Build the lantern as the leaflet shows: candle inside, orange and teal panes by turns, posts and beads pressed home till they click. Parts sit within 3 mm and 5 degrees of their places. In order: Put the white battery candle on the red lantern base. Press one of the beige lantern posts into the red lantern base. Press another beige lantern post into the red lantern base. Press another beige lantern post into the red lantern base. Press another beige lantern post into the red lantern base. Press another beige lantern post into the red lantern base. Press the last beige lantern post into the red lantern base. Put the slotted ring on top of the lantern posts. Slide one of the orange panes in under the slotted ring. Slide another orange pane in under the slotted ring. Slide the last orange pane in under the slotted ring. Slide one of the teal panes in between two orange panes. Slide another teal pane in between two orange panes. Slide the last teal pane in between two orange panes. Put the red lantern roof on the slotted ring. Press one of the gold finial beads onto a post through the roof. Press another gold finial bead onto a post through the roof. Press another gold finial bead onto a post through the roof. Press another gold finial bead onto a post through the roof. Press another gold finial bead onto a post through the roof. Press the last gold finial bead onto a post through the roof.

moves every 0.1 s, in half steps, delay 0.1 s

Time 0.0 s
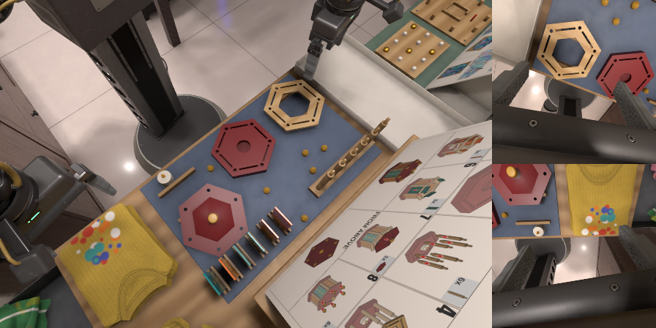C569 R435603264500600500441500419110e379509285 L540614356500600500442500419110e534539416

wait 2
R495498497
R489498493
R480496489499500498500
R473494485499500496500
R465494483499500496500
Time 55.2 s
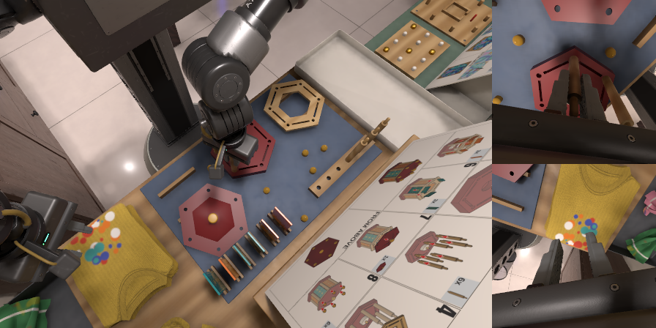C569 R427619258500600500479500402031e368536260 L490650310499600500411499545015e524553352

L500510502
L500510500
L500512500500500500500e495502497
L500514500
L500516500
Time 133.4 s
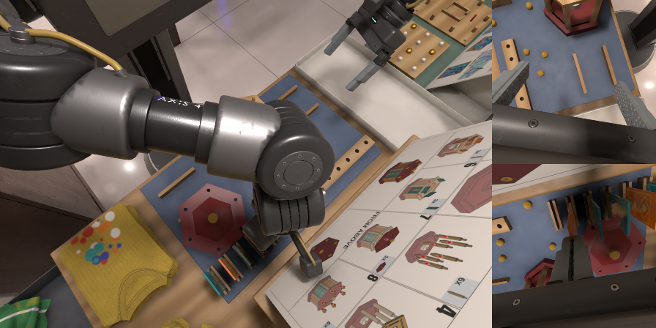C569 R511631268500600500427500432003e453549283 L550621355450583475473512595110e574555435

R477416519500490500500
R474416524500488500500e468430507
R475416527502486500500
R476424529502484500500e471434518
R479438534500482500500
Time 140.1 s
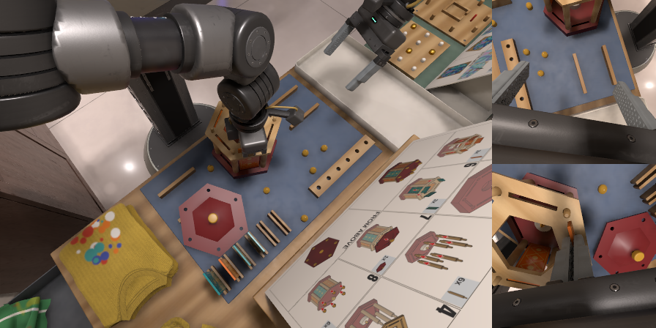C569 R500638312500600499522499402003e451539287 L550621355450583475473512595110e574555435

R500506498
hold
R500502500
hold
hold
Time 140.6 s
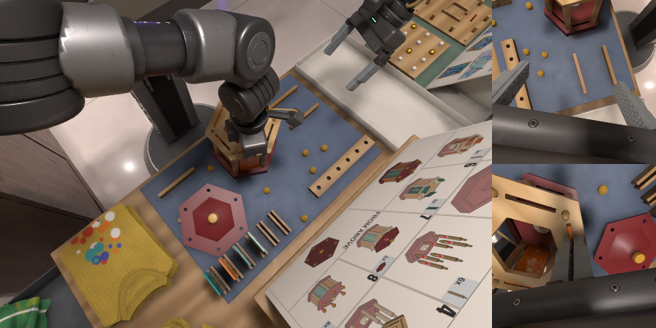C569 R500639312500600499522499402003e452540287 L550621355450583475473512595110e574555435

hold
R498500500500498500519
hold
R500500500500500500500
hold
hold
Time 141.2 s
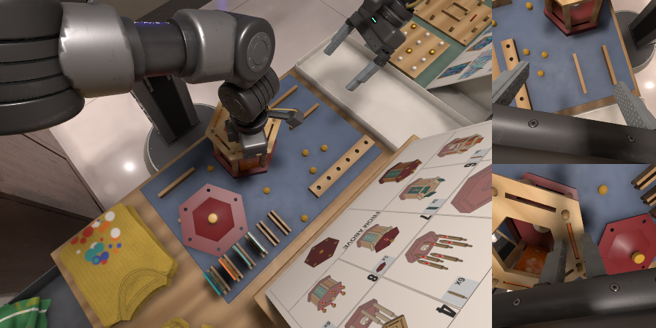C569 R500639312500600499522499402021e452540287 L550621355450583475473512595110e574555435

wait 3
R498492500
R500484500
R500470500
R499460498500502500500
R494458484500508500500e482468500
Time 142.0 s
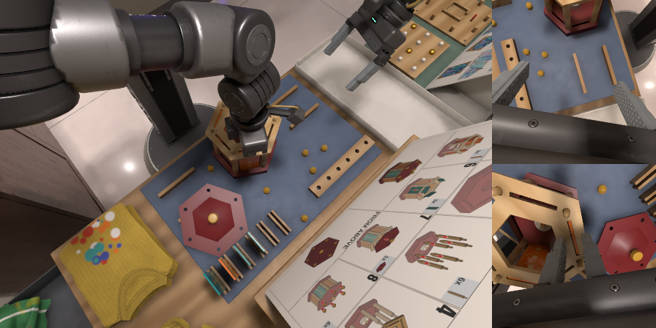C569 R500635312500600499522499402022e450536287 L550621355450583475473512595110e574555435

R489466471500516500500
R483480453500526500500
R478494437500532500500
R476500430500536500500
R475500432500538500500
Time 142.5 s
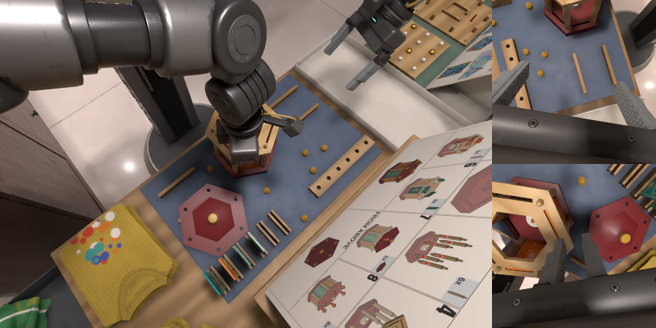C569 R496629300500600499501499400022e441534280 L550621355450583475473512595110e574555435

R475500434500536500500
R475500434500536500500e465504473
R475498432500536500500
R477498435500536500500
R475500434500536500500
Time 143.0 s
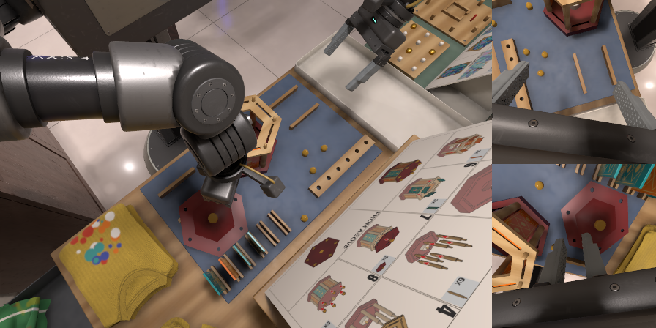C569 R489628282500600500467500406022e432535272 L550621355450583475473512595110e574555435

R477500433500536500500
R478500431500536500500
R477500433500536500500e477506484
R479502433500538500500
R485504435500534500500
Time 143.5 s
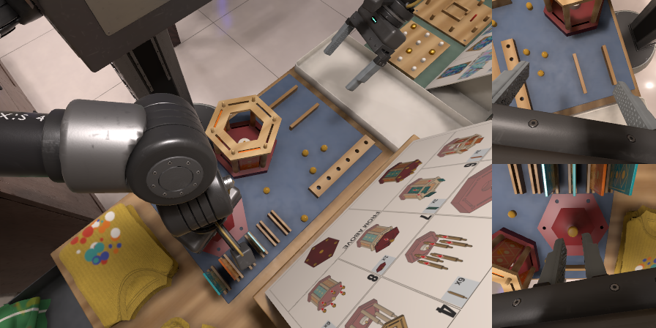C569 R483629264500600500437500422022e424538267 L550621355450583475473512595110e574555435

R505510435500522500500
R527514441500510500500
R534524453
R529534466
R519540482
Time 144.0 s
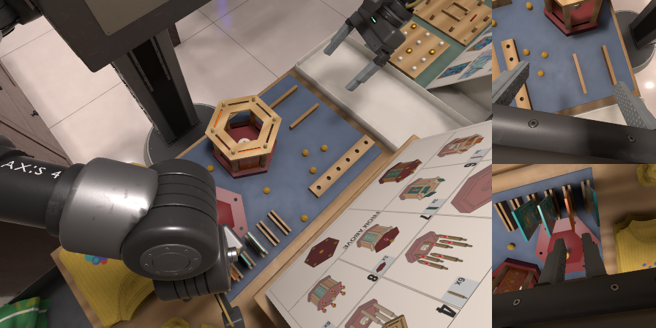C569 R487633249500600501427501432022e432545268 L550621355450583475473512595110e574555435

R508542492498500500500e515538497
R503536497
R500530500
R501520502
R501514502
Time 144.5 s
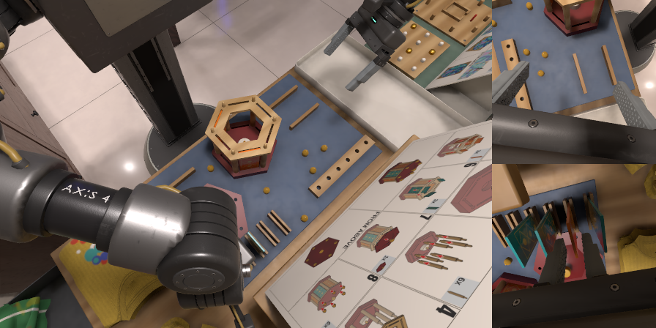C569 R489643247500600500427500432022e434553267 L550621355450583475473512595110e574555435

hold
hold
hold
R500500500500500500478
hold
hold
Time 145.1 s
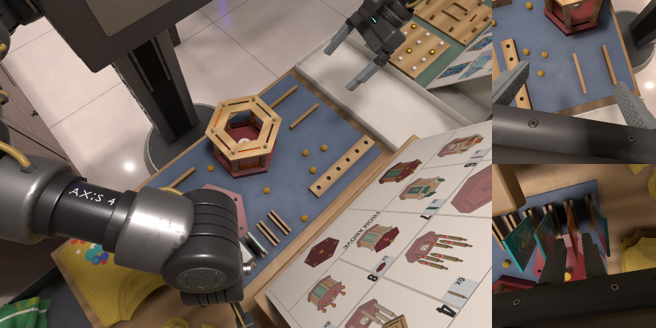C569 R489644247500600500427500432012e434553267 L550621355450583475473512595110e574555435

hold
hold
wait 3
R498492500
R498480501
R500464502
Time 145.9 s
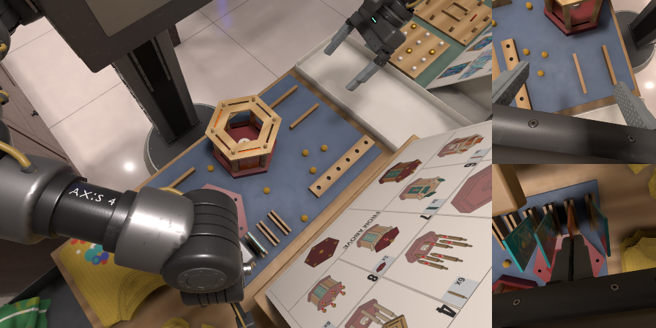C569 R489643247500600500427500432003e433552267 L550621355450583475473512595110e574555435

R500450502
R497434503
R494422507
R487418513500494500500
R480418522500488500500e475438510
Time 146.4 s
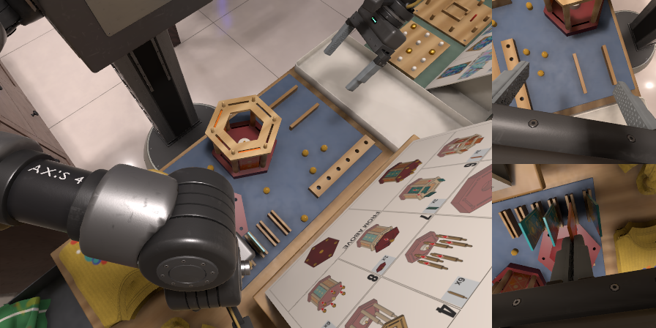C569 R488626248500600500427500431003e430541269 L550621355450583475473512595110e574555435

R477418525500488502500
R475418529501488502500e473434520
R478422530502486500500e472432524
R482434531502484500500
R492456533500476500500
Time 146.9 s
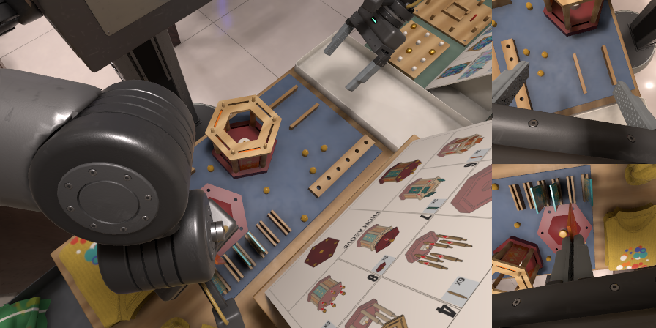C569 R483605255500600500436500423003e423524274 L550621355450583475473512595110e574555435

R502478533500466500500
R510492535500462500500
R512498536502462500500
R511500538502464500500
R511500538500464500500e508486516
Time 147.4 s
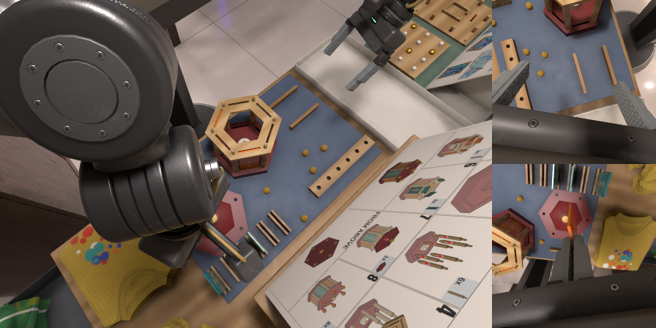C569 R484601265500600501463500407003e423520277 L550621355450583475473512595110e574555435

R512500536500462500500
R512500534500462500500
R513500532500462500500
R512500534500462500500
R512500534500462498500
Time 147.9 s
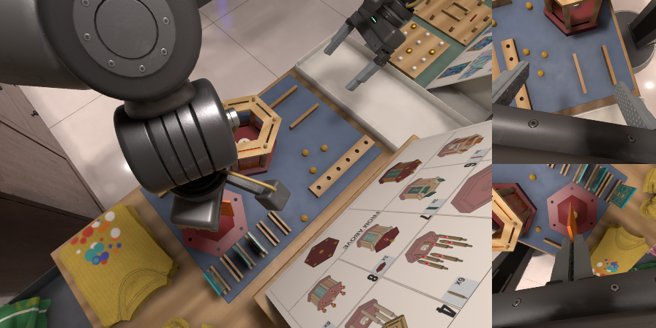C569 R487601274499600500498500400003e426518281 L550621355450583475473512595110e574555435

R512498534500464498500
R512498536500464500500
R511500538500462500500
R511500538500462500500
R510500535500462500500
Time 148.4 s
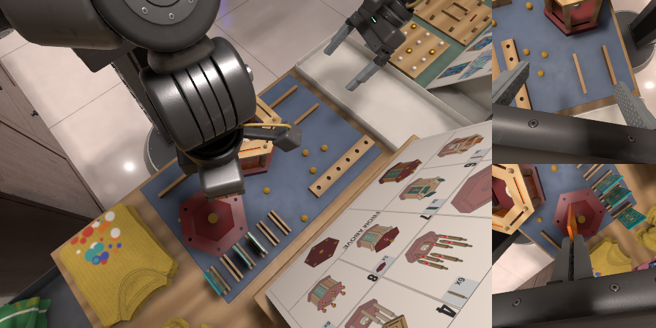C569 R491601284500600500533500405003e429516284 L550621355450583475473512595110e574555435

R512498536502462500500
R512498536502464500500
R512498536500464500500
R510500535500462500500
R510500537500462500500
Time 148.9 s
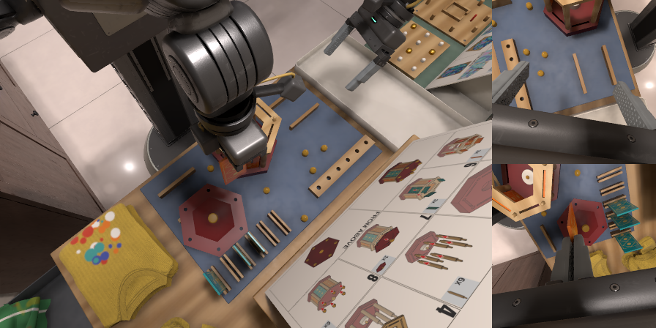C569 R494601294500600500563501422003e432514289 L550621355450583475473512595110e574555435

R510500537500464500500
R511500538500464500500
R511500538500462500500
R512500536500462500500
R512500536500462498500
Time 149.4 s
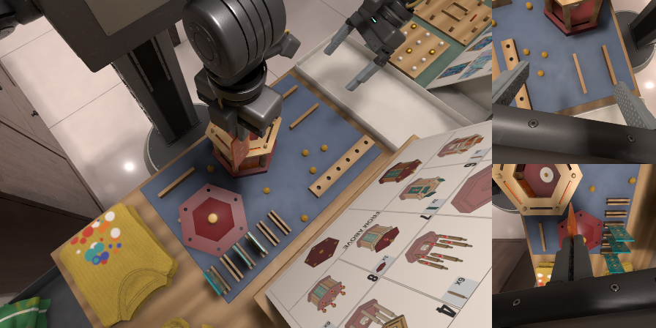C569 R497601304499600500586501449003e436512294 L550621355450583475473512595110e574555435

R512500536500462498500e512490526
R512498536500462500500
R511498538502462500500
R511500538502464500500
R512500536500464500500
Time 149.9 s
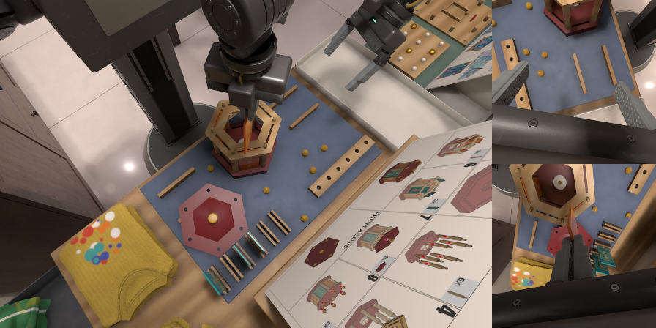C569 R500601314500600501598501482003e440510300 L550621355450583475473512595110e574555435

R510498535500462500500
R510498535500462498500
R512498536500462498500
R512500536500464500500
R512500536500464500500
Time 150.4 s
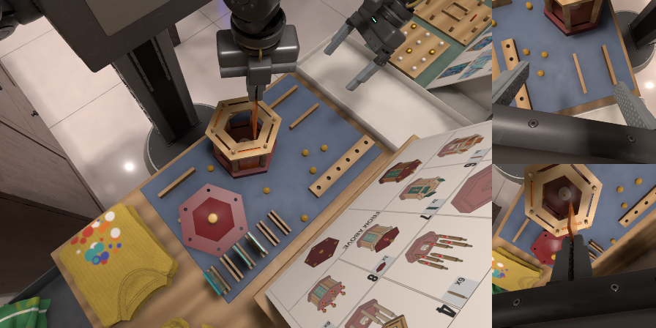C569 R503601323500600500598500517003e444509307 L550621355450583475473512595110e574555435

R512500536500462500500e512490534
R510498535500462500500
R510498535500464500500
R510500537500464498500
R510500533500466500500
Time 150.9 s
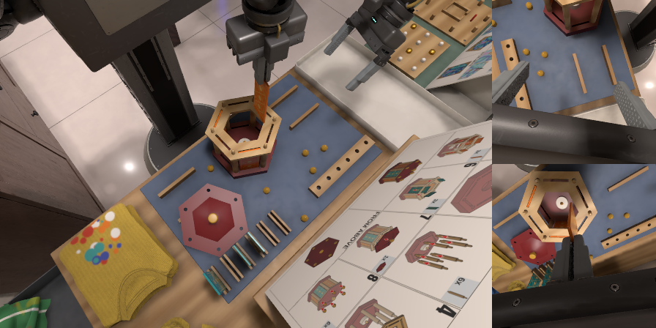C569 R506601333500600500587500550003e447507315 L550621355450583475473512595110e574555435

R509502529500470500500
R507510522500478500500
R504520515500486500500
R502528507502492500500
R502528500
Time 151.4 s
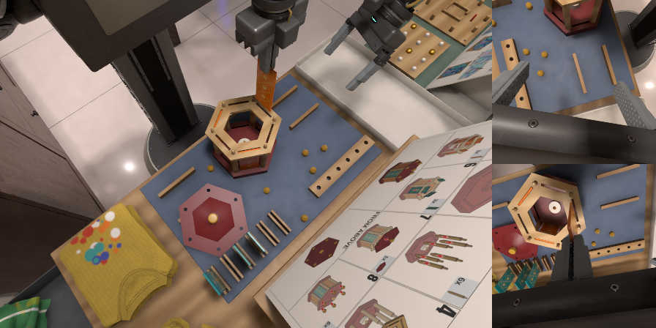C569 R508604339499600500574501567003e450509319 L550621355450583475473512595110e574555435

R500522498
R498516500
hold
hold
hold
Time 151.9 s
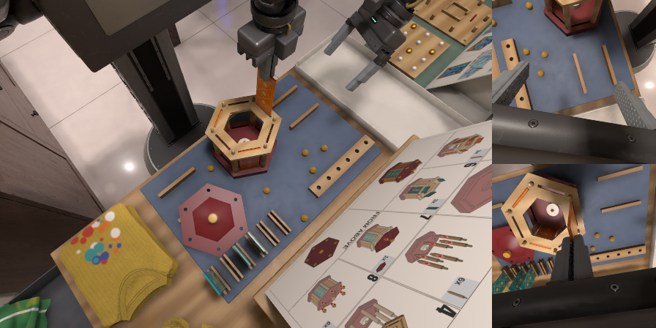C569 R509608339499600501574500568003e452511318 L550621355450583475473512595110e574555435

hold
R500500500499502498500
R500502500
hold
hold
hold
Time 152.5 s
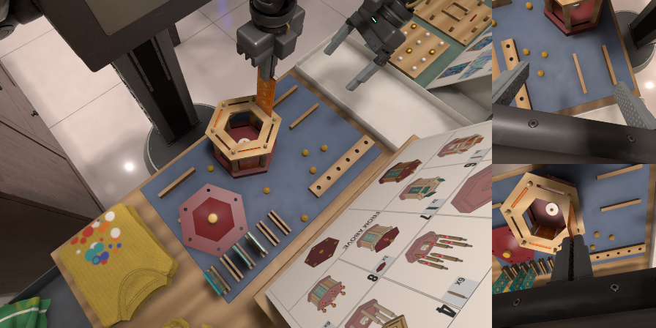C569 R509608339500600500574500567003e452511318 L550621355450583475473512595110e574555435

R500500500
hold
R500502500
R498506500
R498506500
R500506500
R500504500
R500504500
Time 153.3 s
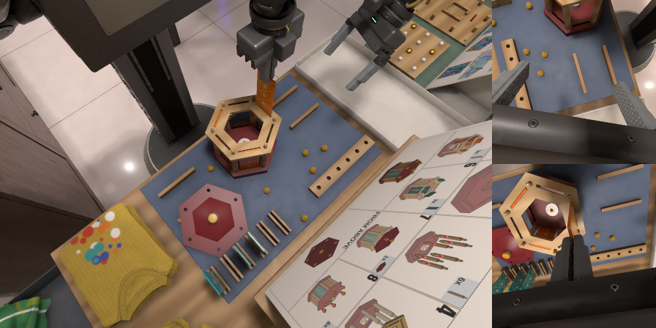C569 R509610339500600500574500567003e452512317 L550621355450583475473512595110e574555435

hold
hold
hold
R498504500
R498508500
R500514500
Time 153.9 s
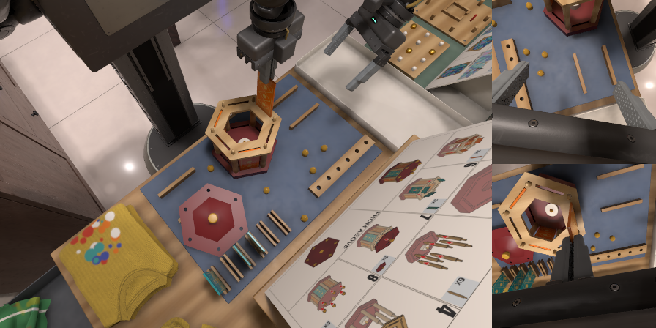C569 R509611339500600500574500567003e453513317 L550621355450583475473512595110e574555435

R500520500
R500528500
R498534500
R498536500e512516501
R500536498
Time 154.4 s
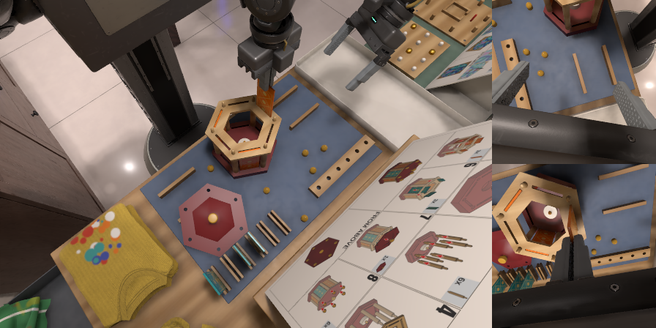C569 R509618339500600500574500567003e456517316 L550621355450583475473512595110e574555435

R500536500e517528490
R500538500e517536479
R499538498
R499536498
R500534502e515532487
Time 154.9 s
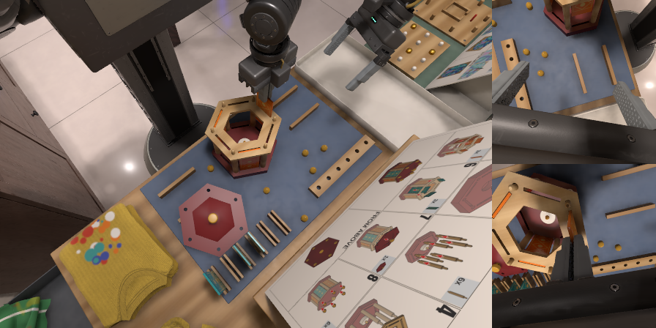C569 R509628339500600500574500567003e460525313 L550621355450583475473512595110e574555435

R500532502498500500500e517538481
R500528500
R500524500
R500518502
R498514500
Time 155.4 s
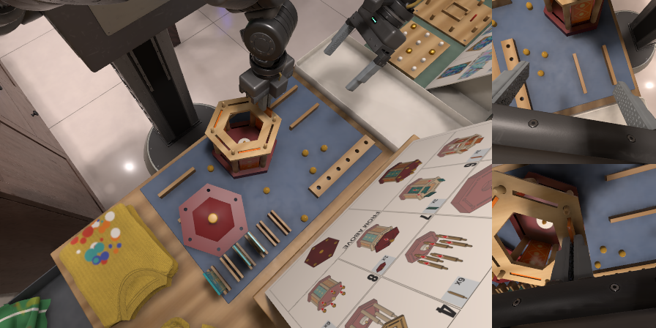C569 R509636339501600499574500567003e463532311 L550621355450583475473512595110e574555435

R498510500
R500506500
R500504500
hold
hold
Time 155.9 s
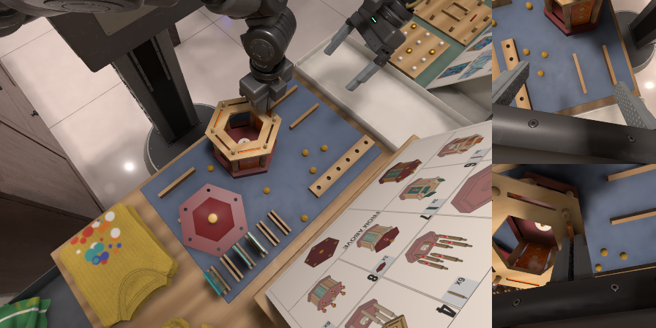C569 R509638339501600499574500567003e464533310 L550621355450583475473512595110e574555435

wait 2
R500500502
hold
R500502502
R500504500
R500504500
R498504500
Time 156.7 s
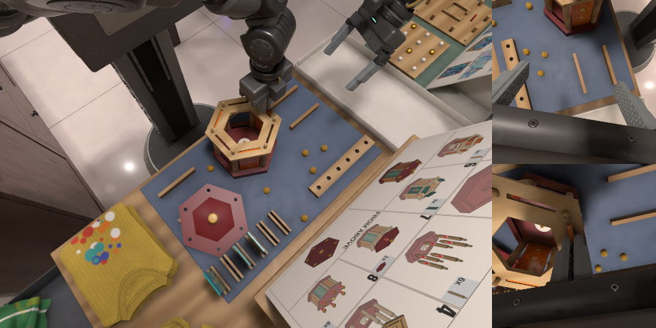C569 R509639339501600499574500567003e464533311 L550621355450583475473512595110e574555435

Re500510490
R500502500
hold
hold
hold
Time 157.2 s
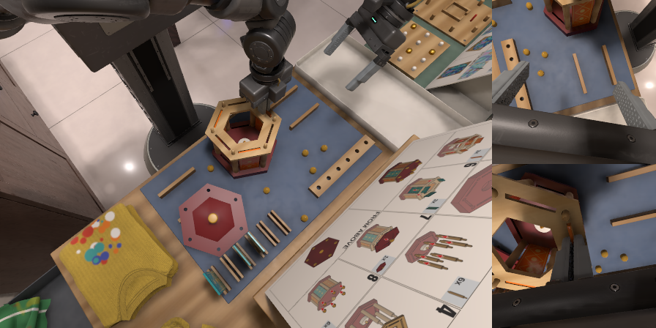C569 R509639339501600499574500567003e464535310 L550621355450583475473512595110e574555435

R498500500500500500519
hold
hold
R500500500
hold
hold
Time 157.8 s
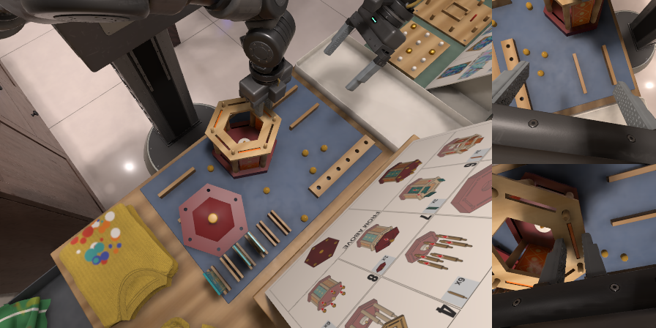C569 R509639339501600499574500567022e464535309 L550621355450583475473512595110e574555435

hold
hold
R500492500
R500482500
R500468500
R499458498500502500500
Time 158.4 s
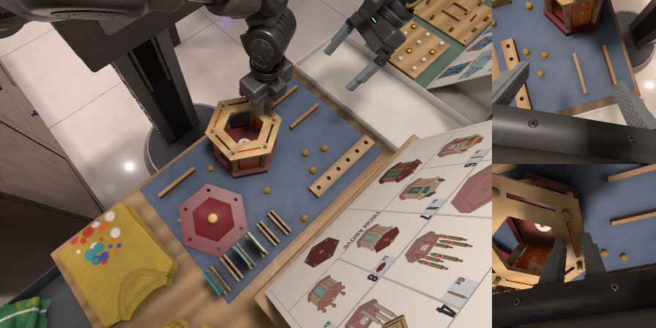C569 R509637339501600499574500567022e463532310 L550621355450583475473512595110e574555435

R498458491500510500500
R497466487500520500500
R494482480502530500500
R494494472500536500500
R495500470500538500500
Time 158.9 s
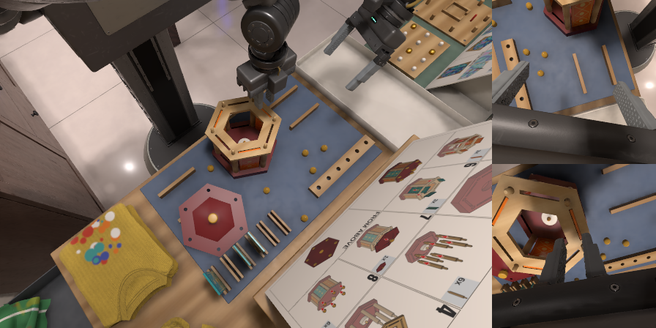C569 R508628336501600500585500553022e459529306 L550621355450583475473512595110e574555435

R495500470500538500500
R493500469500538500500
R493500469500536500500e488502481
R493500469500538500500
R493500469500538500500
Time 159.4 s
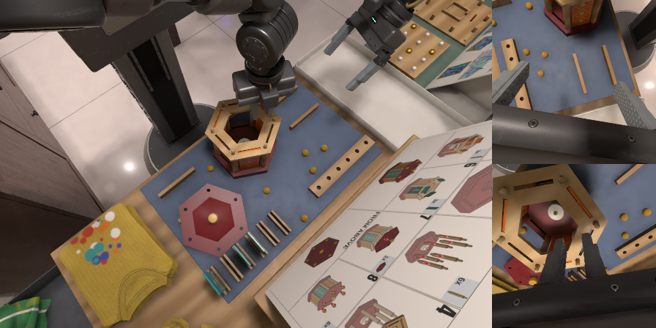C569 R507629328501600499598500521022e456531300 L550621355450583475473512595110e574555435

R493500469500538500500
R492500471502538500500
R492500471500538500500
R494502472500538500500
R495502470500538502500
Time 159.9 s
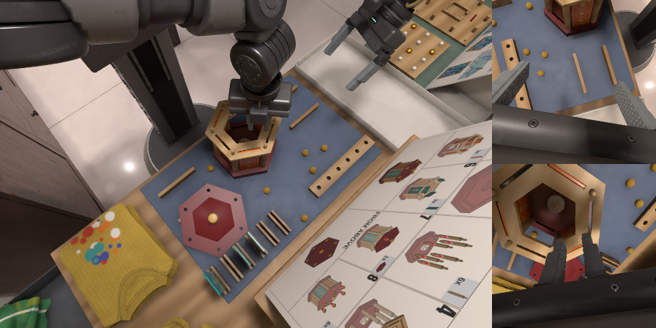C569 R505629320500600500599500485022e453533293 L550621355450583475473512595110e574555435

R495500470500536502500
R495500470500538500500e489502485
R495500470500538500500
R495498470500538500500
R494498472500538500500
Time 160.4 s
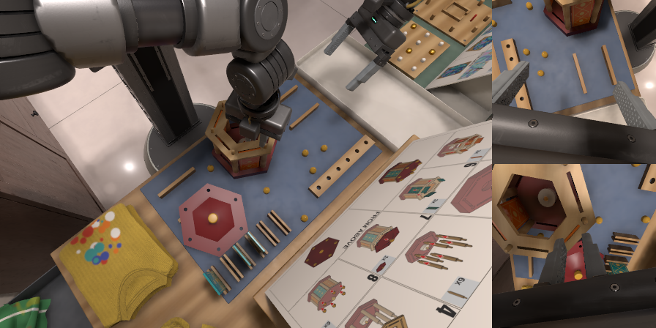C569 R503629311499600500588500452022e450535288 L550621355450583475473512595110e574555435

R496498472500538500500
R494500472500538500500
R494500472500538500500
R493500469500538500500
R492500471500538500500
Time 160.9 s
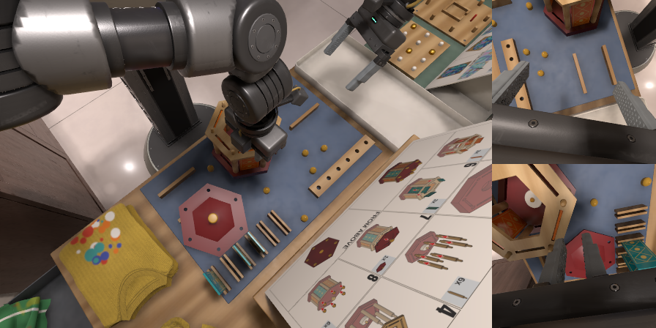C569 R502629304500600500565500424022e447537283 L550621355450583475473512595110e574555435

R492500471500538500500
R492500471500536500500
R494498472500536500500e488500489
R494498472500538500500
R494498472500538500500
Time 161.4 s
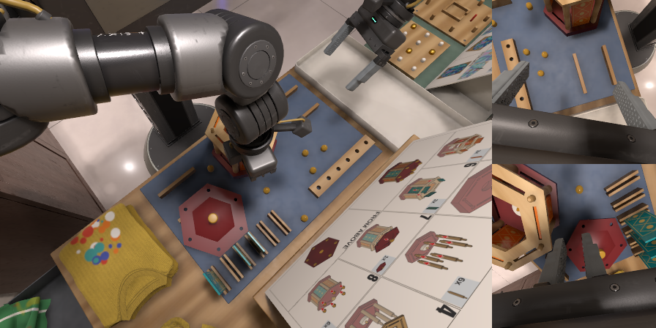C569 R500628296500600500535501406022e444539279 L550621355450583475473512595110e574555435

R493502469500538500500
R493500468498538500500
R495500470500538500500
R494500472500538500500e491496496
R492502471500538500500e492488500
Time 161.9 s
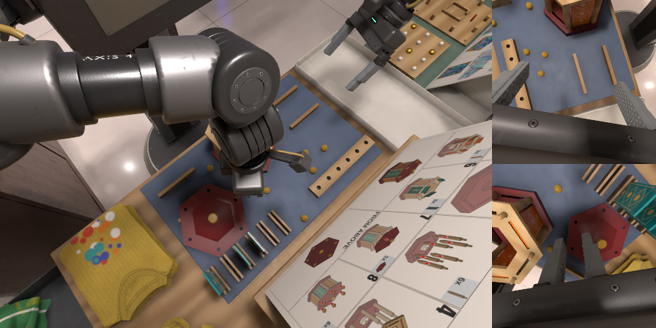C569 R499629288500600501499501400022e441540276 L550621355450583475473512595110e574555435

R492500471500536500500
R494498472500538500500
R495500470500538500500
R493502468500538500500
R493502469500538500500
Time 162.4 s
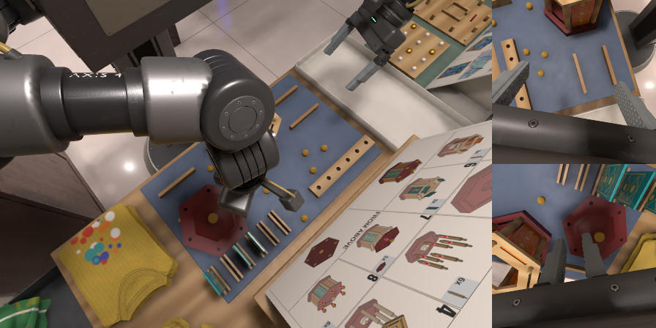C569 R497629280500600501464501407022e438542274 L550621355450583475473512595110e574555435

R494500472500538500500
R494500472500538500500
R497500470498538500500
R500502467498536501500e502504499
R516506459500526500500
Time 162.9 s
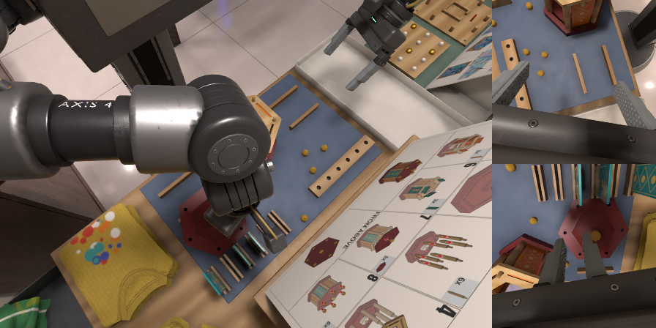C569 R496629272500600500434500425022e437544272 L550621355450583475473512595110e574555435

R530512452500514500500
R536524455500506500500
R533532465
R522538478
R509540490
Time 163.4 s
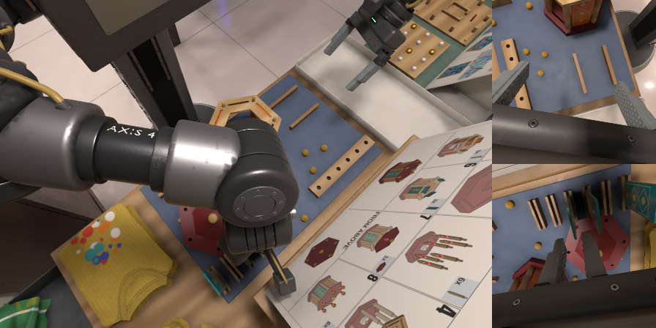C569 R504635261500600501427500432022e446551276 L550621355450583475473512595110e574555435

R501538496
R500532500
R502524500
R501516502
R500508502
